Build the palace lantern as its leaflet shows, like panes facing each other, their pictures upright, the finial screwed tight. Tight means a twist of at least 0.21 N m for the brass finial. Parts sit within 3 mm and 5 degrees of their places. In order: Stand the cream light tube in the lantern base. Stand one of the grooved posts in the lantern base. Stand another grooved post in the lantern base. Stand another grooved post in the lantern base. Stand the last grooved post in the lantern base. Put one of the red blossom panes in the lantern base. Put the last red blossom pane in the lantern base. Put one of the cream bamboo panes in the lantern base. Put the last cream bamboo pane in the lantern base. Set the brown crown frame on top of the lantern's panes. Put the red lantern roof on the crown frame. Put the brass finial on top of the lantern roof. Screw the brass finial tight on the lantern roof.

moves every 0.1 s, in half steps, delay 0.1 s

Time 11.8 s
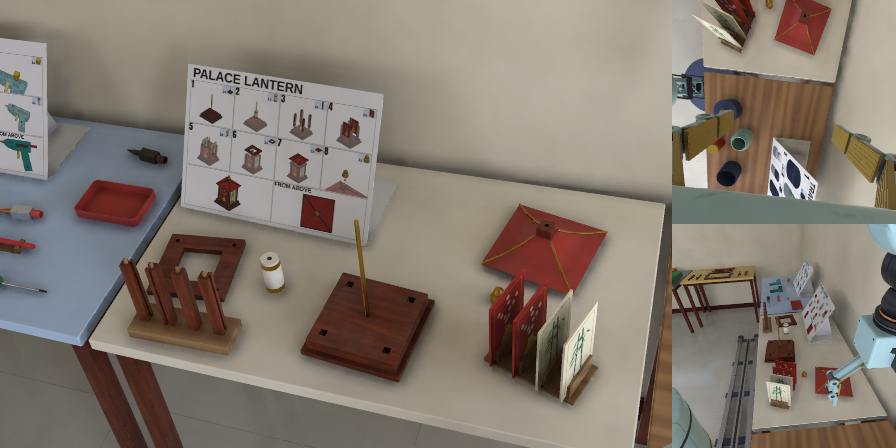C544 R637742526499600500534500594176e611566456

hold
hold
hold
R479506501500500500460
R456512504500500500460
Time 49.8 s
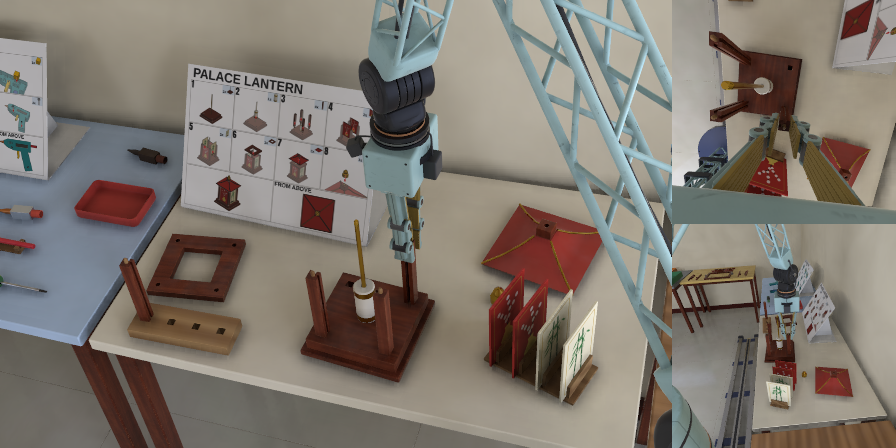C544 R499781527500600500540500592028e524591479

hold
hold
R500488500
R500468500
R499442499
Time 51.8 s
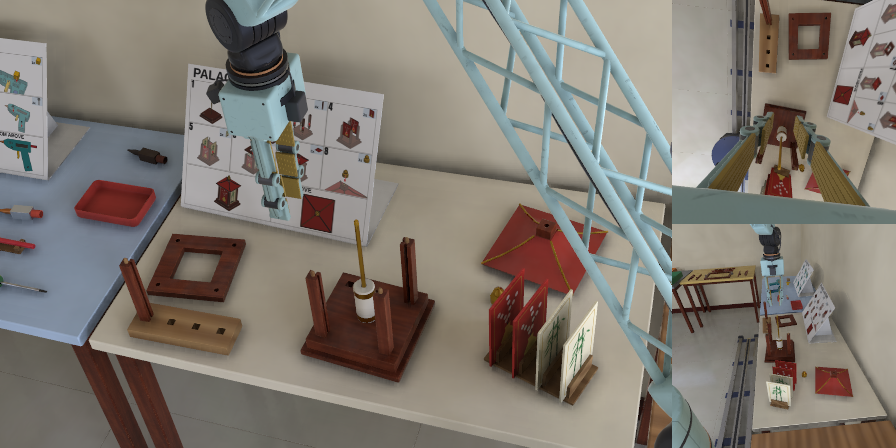C544 R448751528502600499534501594042e504588462

R390534504501496504500
R390532504
R391530505
R390530507501498504500
R390534507501496504500
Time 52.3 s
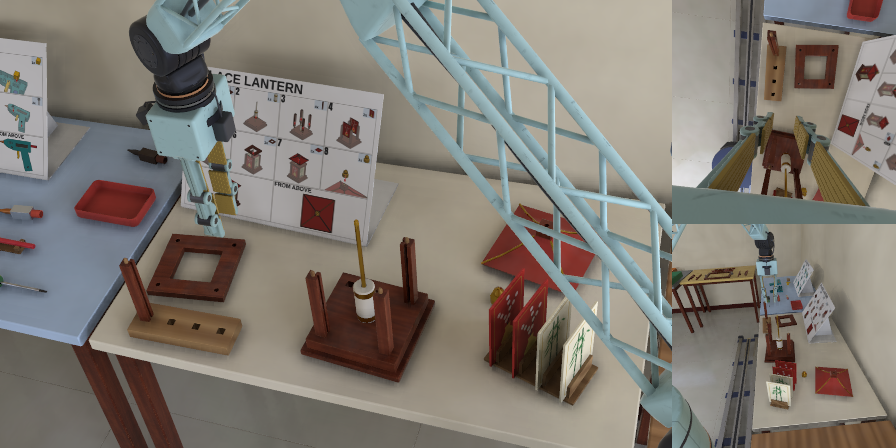C544 R420758529502600499532501595042e486603464

R397532505
R398532504
R397532503503498506500
R397532500
R398530501503498503500
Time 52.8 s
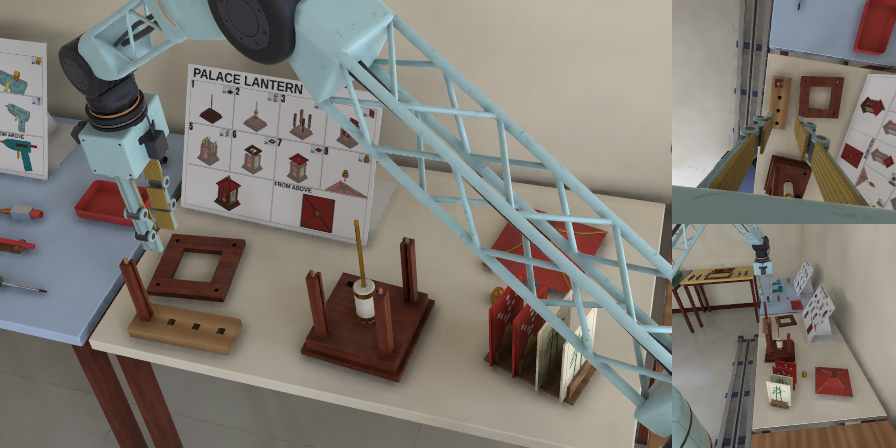C544 R392766530502600498530501595042e469623465

R419530503503498503500
R453534503
R483526503
R496514501
hold
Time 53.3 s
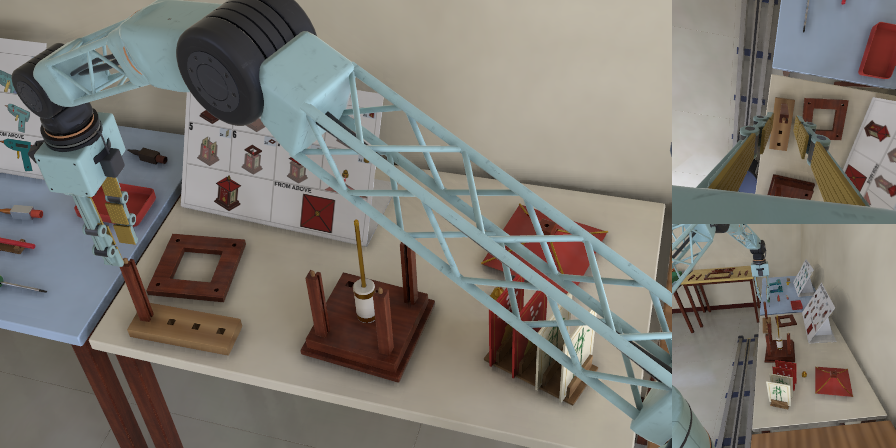C544 R375773530502600499529500596042e459640465

hold
hold
R501514499
R504528499
R506542500
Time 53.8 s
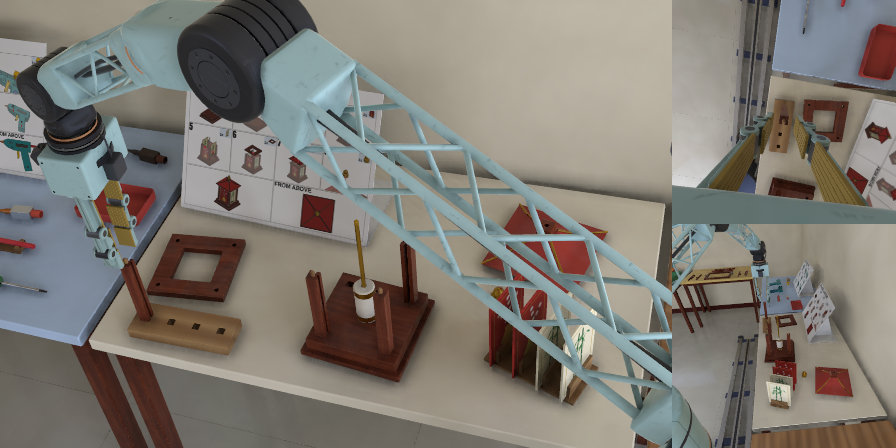C544 R375774530500600500529500596042e460639465

R504544501
R503538500
R501526499
R501512499
hold
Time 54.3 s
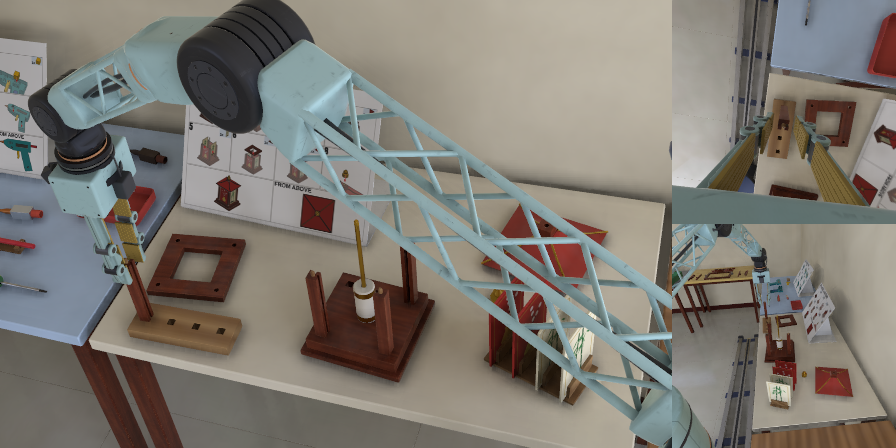C544 R376784530500600500529500596042e458644466

hold
R500498500500498500460
R500500500500498500460
R500500500500500500460
hold
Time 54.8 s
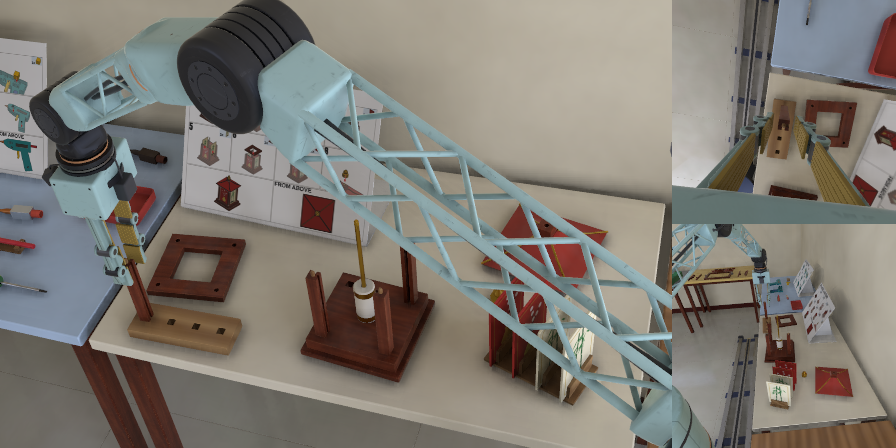C544 R377785530500600500528500596042e458644466

R500500500500500500468
hold
hold
hold
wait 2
R500480500
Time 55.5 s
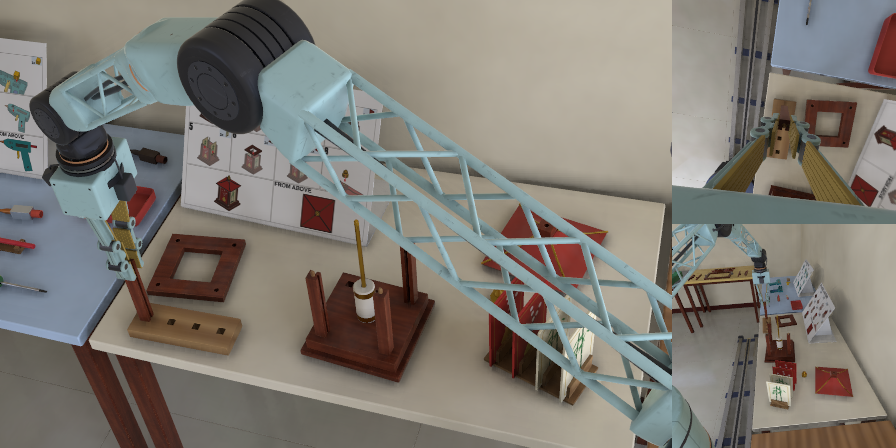C544 R377785530500600500528500596019e458644466

R507458499500504500500
R535442502500518500500
R568444507500534500500
R595462509499546501500
R607478510497552500500
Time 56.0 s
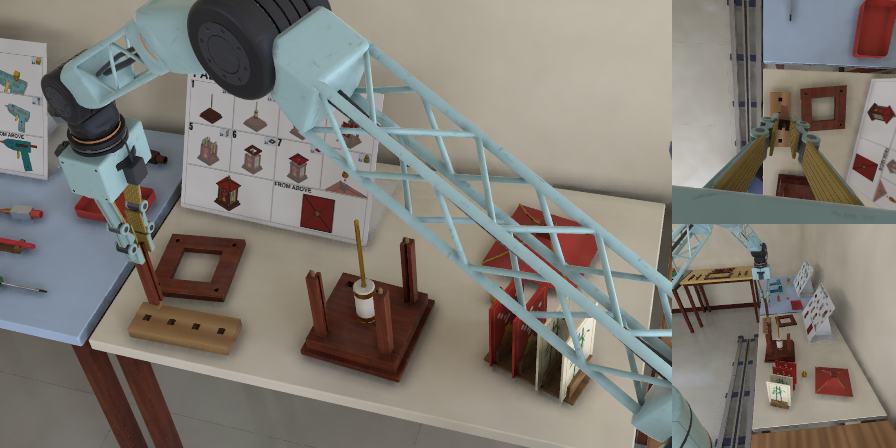C544 R386774531499600501544499590019e464632465

R610492510497556497500
R610494510496558496500
R612494509496558496500
R613492510496556496500
R610492510497556494500
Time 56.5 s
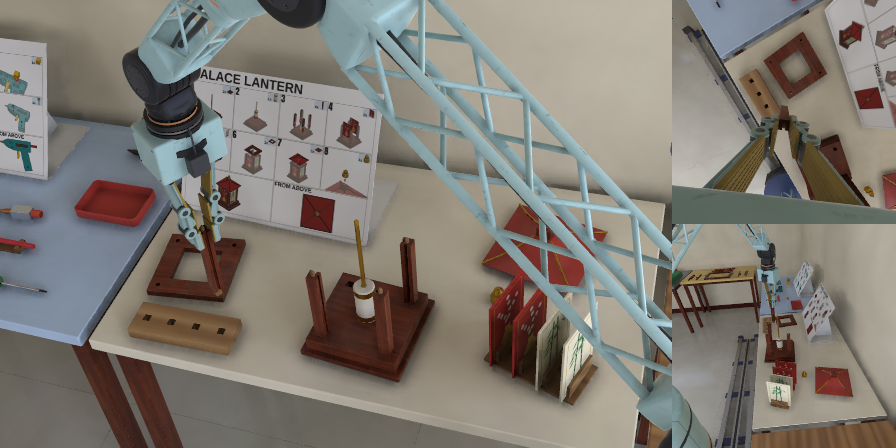C544 R415772533498600500583502555019e481614468

R607494510499556496500
R609494506499556496500
R612492506499556496500
R614490506497556497500
R616492510497556497500
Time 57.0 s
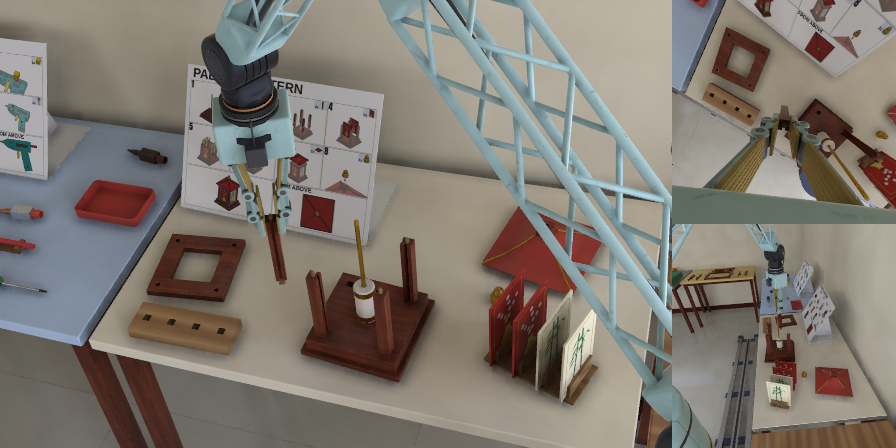C544 R445770536498600501600502506019e497601471

R614492512499556496500
R605494510497554494500
R573506507499538496500
R541516505499520496500
R514520500499508496500
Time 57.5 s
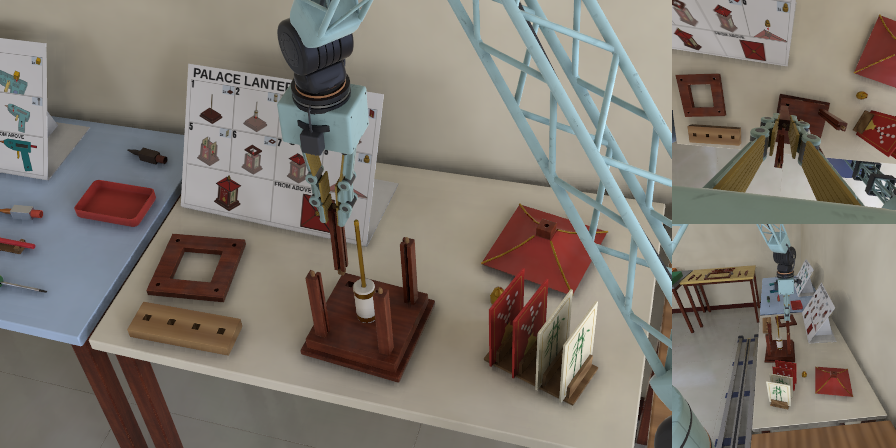C544 R470769538498600500593502463019e512594475

R503514500
hold
hold
R500500500
hold
R499502501
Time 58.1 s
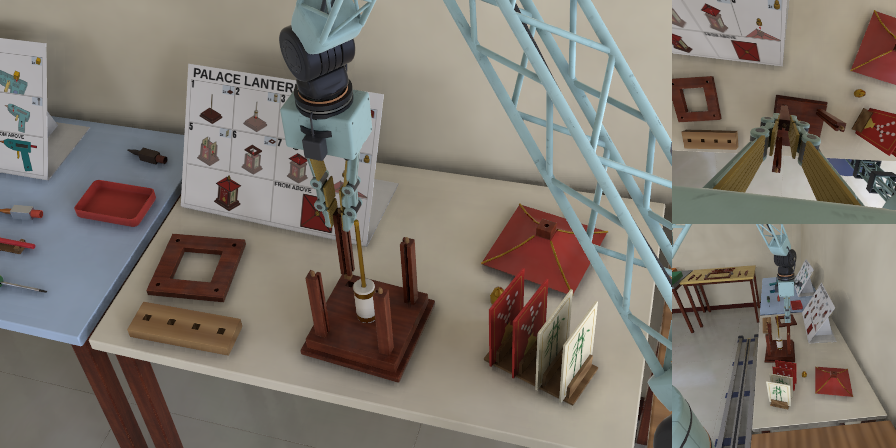C544 R471772538500600500592500461019e512595476

R499512501
R499524501
R500526500
R500520497
R500514497
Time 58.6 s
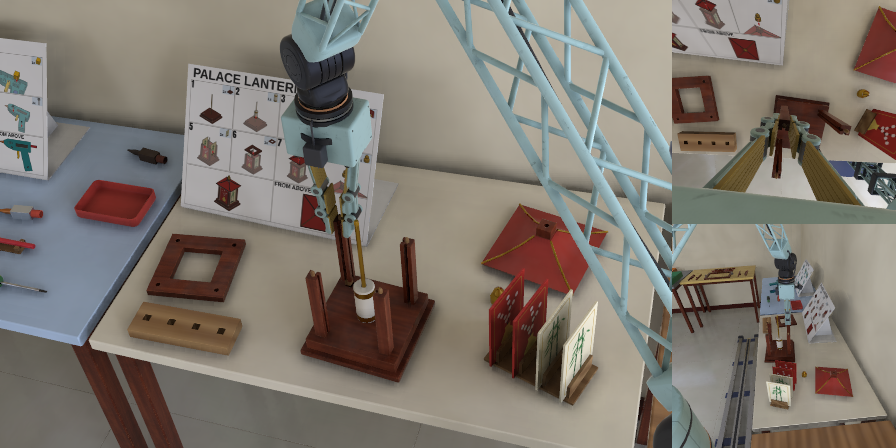C544 R471776538500600499592500461019e510598478

R500514500
R501518501
R501518501
hold
R500504500
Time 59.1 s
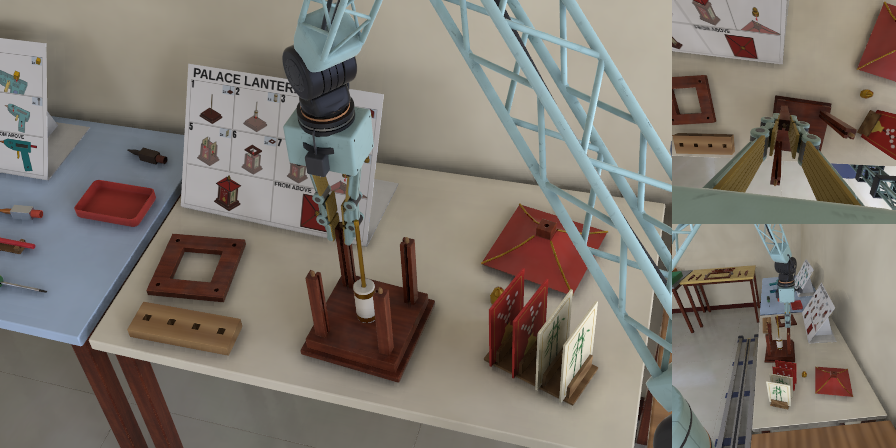C544 R471780538500600500592500461019e509601480

hold
hold
R500502500500500500519
hold
hold
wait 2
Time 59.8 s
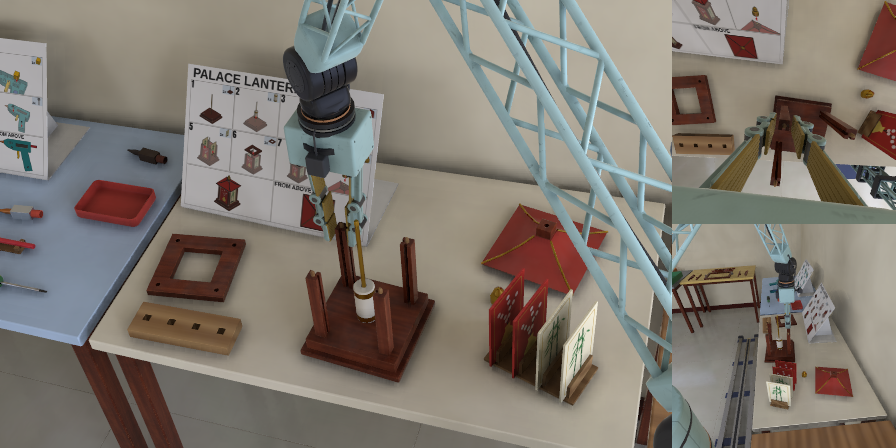C544 R471781538500600500592500461038e509601480

hold
R500490500
R500474500
R503448497500502500500
R509422492500504500500
R530420479500506500500
